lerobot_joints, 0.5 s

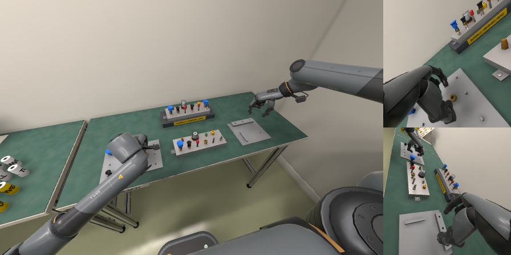R joints 84 102 -93 92 140 -54 -58, 541 -456 140, 2 3 -100, 67 74 4, 29, tips 17 15 123, 26 77 125, 6 44 75, -13 40 67. L joints 20 38 -43 126 8 -89 60, 518 113 34, 5 1 -100, -100 -4 -5, 20, tips 18 -21 107, 26 -71 109, 6 -44 75, -13 -40 66. Torso joints 609. Base. Head -14 45. Camera 129 -19 537, 69 -17 -71, -24 -97 0
{"right_j1.pos": 83.8, "right_j2.pos": 102.3, "right_j3.pos": -92.9, "right_j4.pos": 91.7, "right_j5.pos": 139.9, "right_j6.pos": -54.1, "right_j7.pos": -58.0, "right_grip.pos": 30, "right_thumb_x.pos": 16.7, "right_thumb_y.pos": 15.2, "right_thumb_z.pos": 123.2, "right_index_x.pos": 26.3, "right_index_y.pos": 77.2, "right_index_z.pos": 124.5, "right_middle_x.pos": 5.6, "right_middle_y.pos": 44.0, "right_middle_z.pos": 74.5, "right_ring_x.pos": -13.1, "right_ring_y.pos": 39.9, "right_ring_z.pos": 66.6, "left_j1.pos": 20.4, "left_j2.pos": 37.7, "left_j3.pos": -42.9, "left_j4.pos": 125.7, "left_j5.pos": 7.7, "left_j6.pos": -88.8, "left_j7.pos": 59.6, "left_grip.pos": 21, "left_thumb_x.pos": 17.6, "left_thumb_y.pos": -20.9, "left_thumb_z.pos": 107.4, "left_index_x.pos": 26.2, "left_index_y.pos": -71.4, "left_index_z.pos": 109.0, "left_middle_x.pos": 5.6, "left_middle_y.pos": -43.5, "left_middle_z.pos": 74.7, "left_ring_x.pos": -13.1, "left_ring_y.pos": -40.1, "left_ring_z.pos": 66.4, "t1.pos": 609.1, "forward.pos": 0.0, "left.pos": 0.0, "turn_left.pos": 0.0, "pan.pos": -13.7, "tilt.pos": 44.9}

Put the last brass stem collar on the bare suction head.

{"right_j1.pos": 83.8, "right_j2.pos": 102.3, "right_j3.pos": -92.9, "right_j4.pos": 91.7, "right_j5.pos": 139.8, "right_j6.pos": -54.1, "right_j7.pos": -57.9, "right_grip.pos": 30, "right_thumb_x.pos": 16.8, "right_thumb_y.pos": 15.3, "right_thumb_z.pos": 123.3, "right_index_x.pos": 26.7, "right_index_y.pos": 77.3, "right_index_z.pos": 124.6, "right_middle_x.pos": 5.6, "right_middle_y.pos": 44.2, "right_middle_z.pos": 73.7, "right_ring_x.pos": -13.2, "right_ring_y.pos": 39.9, "right_ring_z.pos": 66.7, "left_j1.pos": 18.7, "left_j2.pos": 37.5, "left_j3.pos": -42.9, "left_j4.pos": 124.1, "left_j5.pos": 7.3, "left_j6.pos": -86.7, "left_j7.pos": 60.4, "left_grip.pos": 20, "left_thumb_x.pos": 17.6, "left_thumb_y.pos": -23.3, "left_thumb_z.pos": 107.4, "left_index_x.pos": 26.2, "left_index_y.pos": -69.0, "left_index_z.pos": 109.0, "left_middle_x.pos": 5.6, "left_middle_y.pos": -43.5, "left_middle_z.pos": 74.9, "left_ring_x.pos": -13.3, "left_ring_y.pos": -40.0, "left_ring_z.pos": 66.1, "t1.pos": 609.1, "forward.pos": 0.0, "left.pos": 0.0, "turn_left.pos": 0.0, "pan.pos": -13.6, "tilt.pos": 44.9}
